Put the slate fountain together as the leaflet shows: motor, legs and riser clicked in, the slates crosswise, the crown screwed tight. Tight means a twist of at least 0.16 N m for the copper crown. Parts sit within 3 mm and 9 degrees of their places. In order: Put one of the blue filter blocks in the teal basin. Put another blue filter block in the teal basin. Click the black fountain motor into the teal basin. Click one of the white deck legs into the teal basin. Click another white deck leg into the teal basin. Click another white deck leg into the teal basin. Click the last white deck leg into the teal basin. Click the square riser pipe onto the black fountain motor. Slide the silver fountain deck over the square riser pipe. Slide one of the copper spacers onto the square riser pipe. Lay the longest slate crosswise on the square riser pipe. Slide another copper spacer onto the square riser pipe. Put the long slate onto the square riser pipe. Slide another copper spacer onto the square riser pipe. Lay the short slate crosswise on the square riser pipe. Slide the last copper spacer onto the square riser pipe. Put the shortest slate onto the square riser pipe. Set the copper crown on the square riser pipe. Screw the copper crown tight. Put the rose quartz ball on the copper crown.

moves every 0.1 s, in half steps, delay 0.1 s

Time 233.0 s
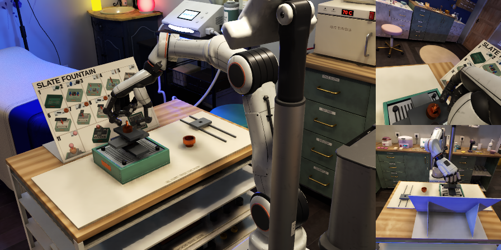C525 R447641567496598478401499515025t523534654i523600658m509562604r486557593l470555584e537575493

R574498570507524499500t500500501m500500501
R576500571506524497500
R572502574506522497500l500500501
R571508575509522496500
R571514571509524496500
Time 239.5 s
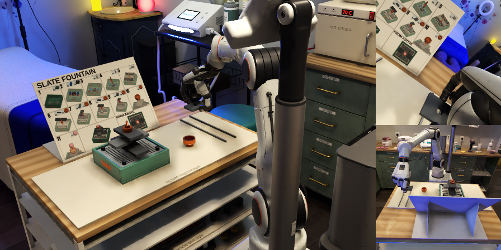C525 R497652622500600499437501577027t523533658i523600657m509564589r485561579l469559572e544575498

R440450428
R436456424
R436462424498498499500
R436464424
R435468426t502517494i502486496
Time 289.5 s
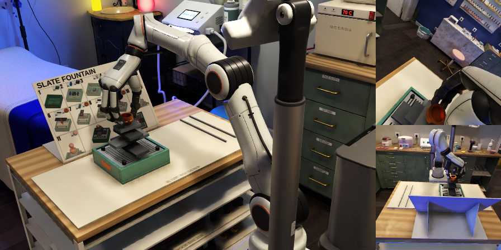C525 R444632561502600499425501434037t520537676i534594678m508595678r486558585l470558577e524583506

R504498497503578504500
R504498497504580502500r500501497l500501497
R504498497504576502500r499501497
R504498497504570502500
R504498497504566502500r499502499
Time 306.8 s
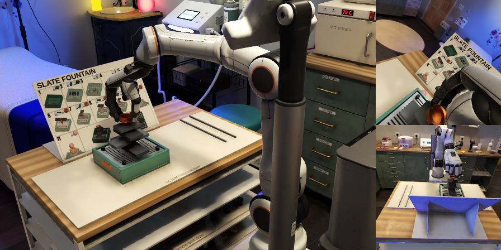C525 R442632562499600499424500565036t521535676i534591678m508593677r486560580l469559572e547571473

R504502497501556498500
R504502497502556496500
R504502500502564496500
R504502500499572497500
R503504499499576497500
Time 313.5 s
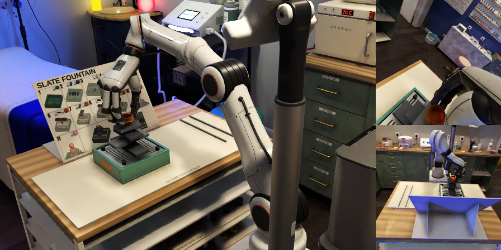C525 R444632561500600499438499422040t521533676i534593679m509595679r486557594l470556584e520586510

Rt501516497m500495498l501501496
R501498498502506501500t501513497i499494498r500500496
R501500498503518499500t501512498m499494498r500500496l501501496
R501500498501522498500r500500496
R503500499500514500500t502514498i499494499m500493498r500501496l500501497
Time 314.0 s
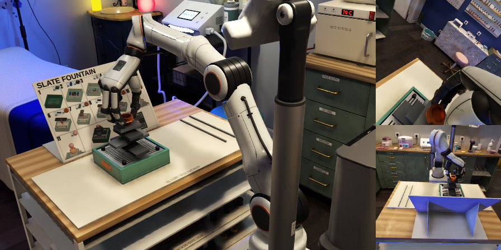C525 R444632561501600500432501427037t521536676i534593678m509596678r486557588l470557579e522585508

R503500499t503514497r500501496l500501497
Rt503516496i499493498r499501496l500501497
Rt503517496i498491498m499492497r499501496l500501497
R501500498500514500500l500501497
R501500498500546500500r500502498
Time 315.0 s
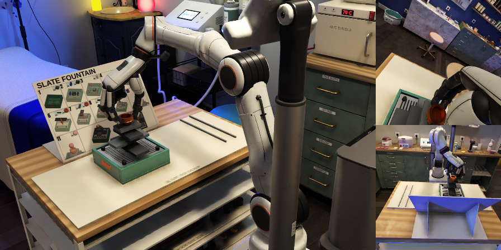C525 R444632561501600499409501458036t518537676i534593678m508595677r486561580l469559572e531577497

R502500501500518500500
R502500501500532500500
R502500501502524501500t508517497
hold
hold
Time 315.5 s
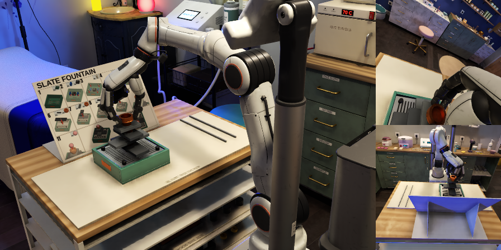C525 R443632561501600499404501472036t519537676i534593678m508595677r485561579l469559572e533575493

hold
R502500501502516501500
R502500501500528500500
R502500501500520500500t509517496
R501500503502508501500
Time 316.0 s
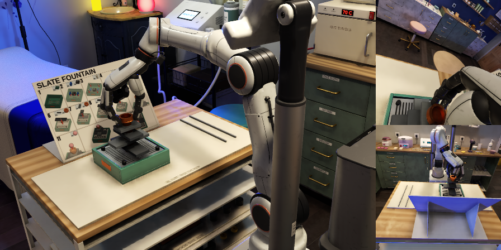C525 R443632561501600499401501483036t517537676i534593678m508595677r485561579l469559572e535574491

hold
hold
R501500498500516500500t509518496i498489497m500494499
R501502498500526500500
R502502496502518501500
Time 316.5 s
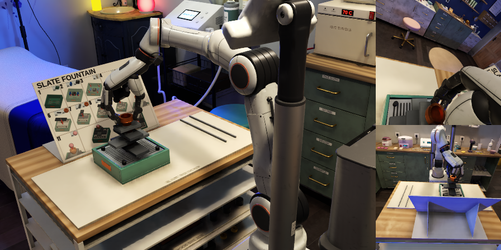C525 R443632562501600499400501491036t519537677i534594678m508594677r485561579l469559572e536574489

hold
R501500498500504500500t512518496
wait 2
Rt510513497i498492497m500496498
Rt503504499i499497499m500499499
Rt500499500i500501500m500501500
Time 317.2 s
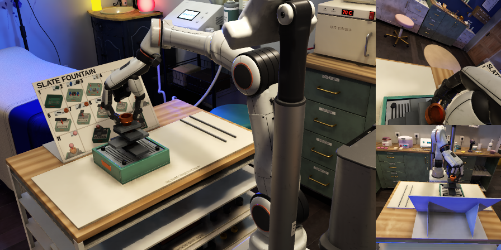C525 R443632562500600499400500496036t518536676i534594678m509594677r485561579l469559572e538573487

Rt500499500m500501500
Rt501499500i500502500m500502500
Rt501498500i500503500m500503500
Rt502496500i500507500m500506500r500499502l500499502
Rt503496500i499505500m500504500
R503498499t503499500r500497508l501497507
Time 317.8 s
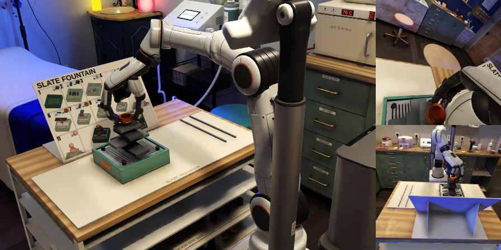C525 R443633562500600499400500497045t518532676i535599678m509599677r485561580l469559573e538573486

Rr500498506l501499504
R503498499500498500500l502497505
R503496499500490500500r500500503l501498504
R503496499500478500500i500499500l501498504
R500496500500452500500r500500503
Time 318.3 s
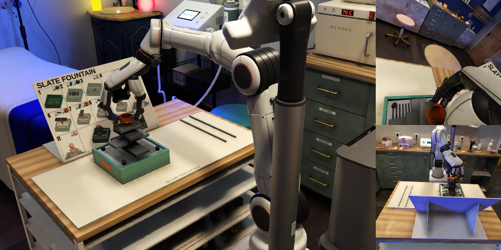C525 R443632561500600500400500492048t521531676i534602678m509601677r486558589l470555581e537574488

R500498500500430500500r500500503l501501502
R502500501498424499500r500500503l500501502
R503500499498424499500
R501500498497426496500r500499502
R501500498497450496500
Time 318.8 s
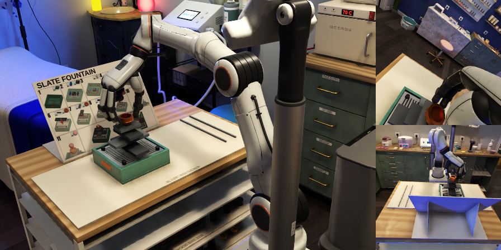C525 R444632562499600501422500438048t521531676i534601678m509601677r486558593l470555584e527581503

R500500500496480498500
hold
hold
hold
R501500498
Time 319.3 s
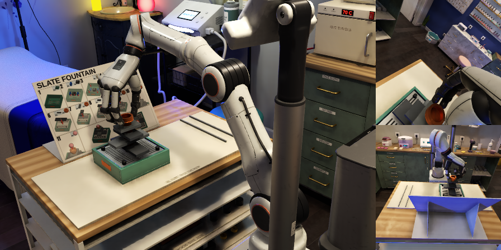C525 R444632562500600500438500422048t521531676i534601678m509601677r486557594l469555584e521586510

hold
hold
R503492499
R503474499
R494460503500502500500
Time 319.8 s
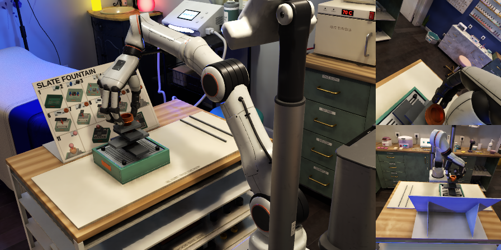C525 R443631561501600500438500422048t521531676i534601678m509601677r486557594l469555584e520587510

R466468514499508497500
R437490521497512496500
R424522528497514496500
R424544528498516499500
R429556528498516499500
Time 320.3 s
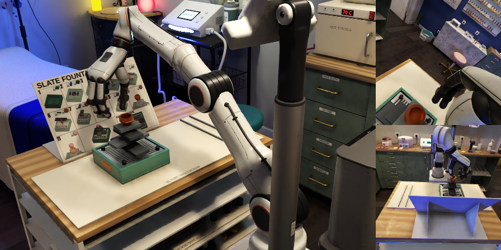C525 R430629567504600498431501428048t521531676i534601678m509601677r486557594l469555584e507603523

R433562528500516500500
R439572527500516500500
R452572522499514502500
R469570520499514502500
R483562516499512502500
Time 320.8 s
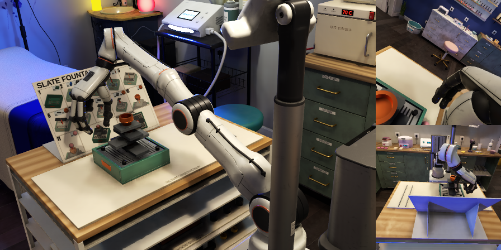C525 R415646572506600495422501438048t521531676i534601678m509601677r486557594l469555584e498618528

R490556511501510503500
R495550506501508503500
R499534502
hold
hold
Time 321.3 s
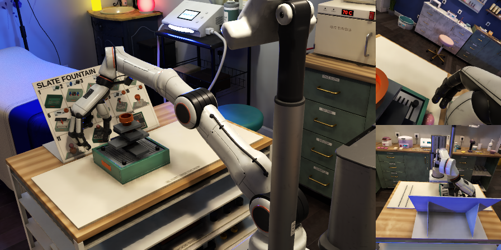C525 R412661574506600493417501444048t521531676i534601678m509601677r486557594l469555584e501611526

R503498499
hold
hold
R503514499m500501500
R504530500t501505500i500498500m500499500r500501499l501500499
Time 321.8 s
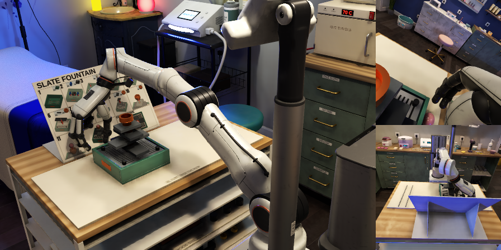C525 R412661575505600494417501444048t521531676i534601678m509601677r486557594l469555584e501610525

R503532499501500503500t501502500r500501500l501500500
R502526501t501504500i500498500r500500499
R503514499t501509498i499495499m500496499r500500496l500501497
Rt500501500i500499500m500500501r500499500l500500501
Rt499497501i500501501m500500501r500500502
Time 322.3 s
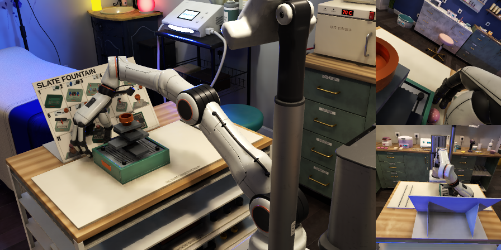C525 R412669575504600494417500444036t522539675i533596677m509598677r486557591l470556582e503608524

Ri501503501
Rt500501500i500498500m500497500
Rt500506500i500493500m500495500
Rm500495500
Rt500504500i500494500m500495500
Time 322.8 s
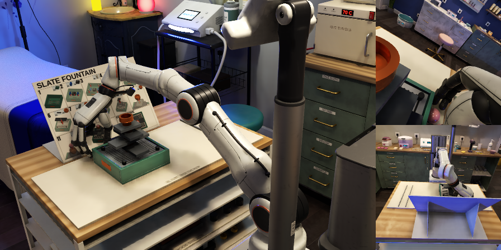C525 R412668575504600494417500444037t522538677i534595678m509596678r486557594l470555585e503608524

Rt500504500i500493500m500495500
Rt500499500i500493500m500495500
Rt500499500i500493500m500495500
Ri500499499m500495500
Rm500495500
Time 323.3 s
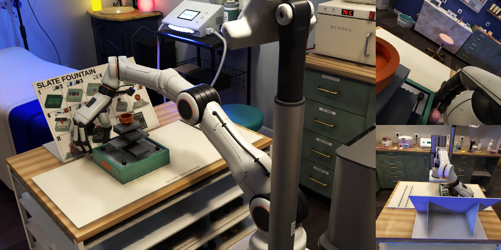C525 R412668575504600494417500444026t521540677i534586679m509588678r486557594l470555585e503608524

R502500501m500495500
Rt500504499i499497499m500499499l500500499
R503494499t500508498i499495499m500499498r500500497l500501498
R504486500t500509498i499494499m500498498r500500496l501501496
R504468500m500497499r500500496
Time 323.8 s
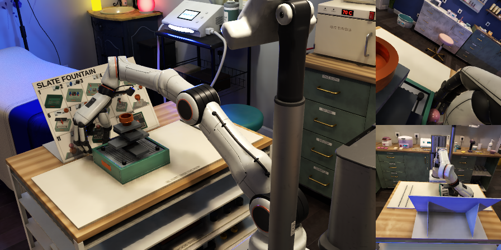C525 R412668575504600494417500444024t521540677i534586678m509585678r486557593l469556584e503608524

R503456499r500500496l501501496
R503468499r500500496l501501496
R503490499m500497499r500500496
Rt501509498m500496498r500501496l500501497
Rt502510498r500501496l500501497
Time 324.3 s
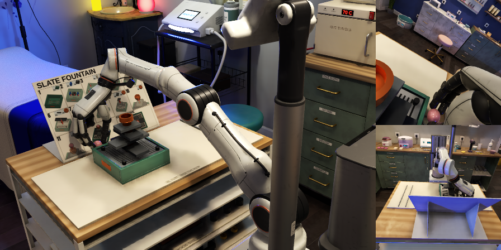C525 R412661575504600495417500444023t521541677i534585678m509585678r486557586l470557578e502609525

R503494499500502500500r500501496l500501497
R503474499500504500500r499501497l500501497
R504448500500506500500t501510498i499494498r499501497
R513422498500510500500r499502498l500501498
R519408494500516500500
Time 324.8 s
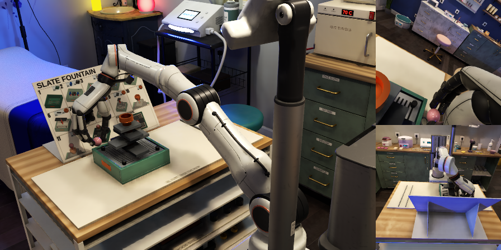C525 R412656575504600494416500446022t521541677i534585678m509584677r486558581l469559573e503609525

R526406489500518500500t501511497r500502499
R534410486500518500500
R542418479500518500500
R553420471500518500500
R564430468500516500500
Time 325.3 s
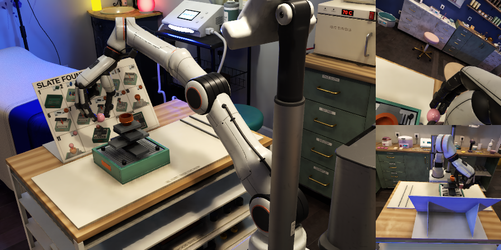C525 R420632572503600494408500461022t521541676i534585678m509584677r486561579l469560572e511596518

R573444468500516500500
R580464467500518500500
R577484466501516498500
R556508475499512497500
R532522487499506497500
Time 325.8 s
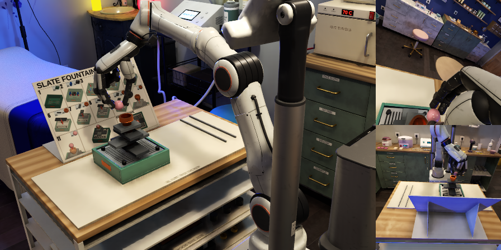C525 R439620563501600494403499477022t521541676i534585678m509585677r486561579l469560572e529578499

R513520498499502497500
hold
hold
hold
hold
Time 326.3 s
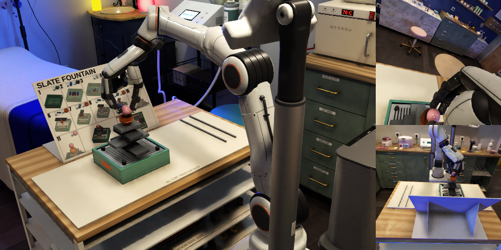C525 R443623562501600493402500480022t521541676i534585678m509585677r486561579l469560572e533576495

R500502500
R497506501502498501500
R498508499
R501510498
R503512499
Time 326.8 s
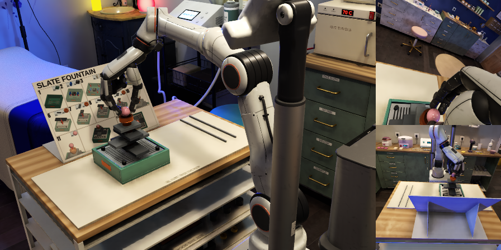C525 R442625562502600494402500479022t521541676i534585678m509585677r486561579l469560572e532576495

R504510497
R504504497
hold
hold
hold
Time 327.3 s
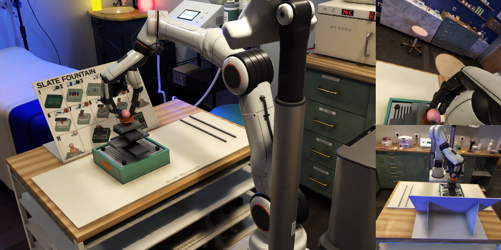C525 R443627562501600494402500479022t521541676i534585678m509584677r486561579l469560572e533576494

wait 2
Rt500505499i500497499m500498500
Rt500499500i500499500m500499500
Ri500501500m500501500
Rt500499500i500502500m500502500
Rt500499500i500503500m500503500
R503500499t500497500i500503500m500504500
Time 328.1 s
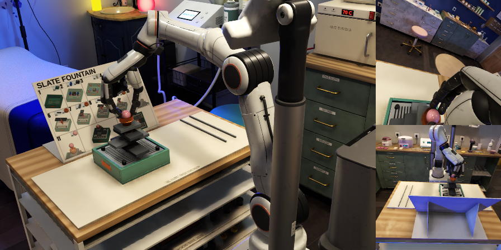C525 R443627562501600494402500479025t521539677i534586678m509585677r486561579l469560572e533576494

Rt500495500i500509500m500511501r500500504l501498504
Rt500497500m500513502r500498505l500498504
Rt501500500m500512502r500497510l501497508
Rt500502500m500503501l500499505
R501490498m500498500r500500505l500500504
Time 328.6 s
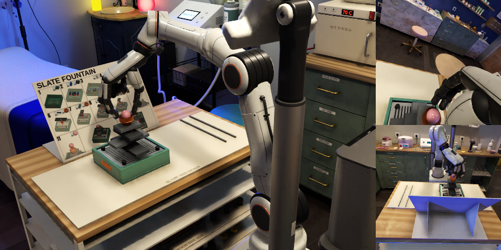C525 R443627562501600494402500479041t521535677i534596678m509599678r486558586l469557577e533576494

R499476497t500501500r500500503l500500502
R503460495r500500503l501500502
R509448491l501500502
R519444481l501500502
R528446467l500499502
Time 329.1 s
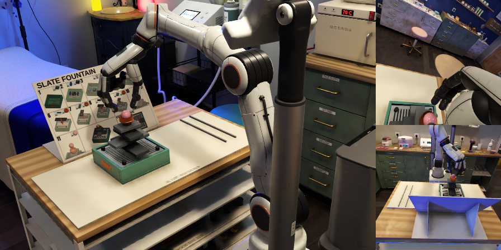C525 R444618560501600494402500479038t521537677i534596678m509597678r486558593l470557583e534575494

R530454464
R528466472
R520480483l501500500
hold
R504498497
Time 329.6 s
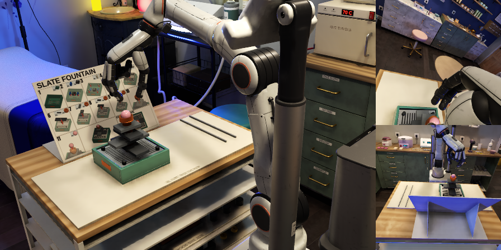C525 R450609554501600495402500480038t521537677i534596678m509597678r486558593l469556584e538573488

hold
hold
hold
hold
hold
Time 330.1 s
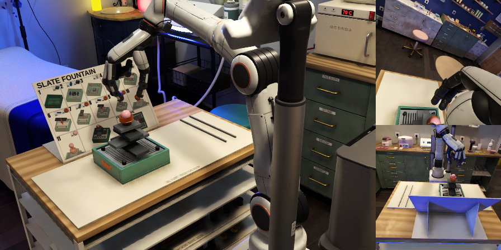C525 R450609553501600494402500479038t521537677i534596678m509597678r486558593l470556584e538573488

hold
hold
hold
hold
hold
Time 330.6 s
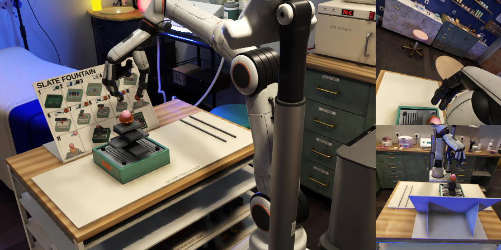C525 R450609553501600494402500479038t521537677i534596678m509597678r486558593l470556584e537573488

done
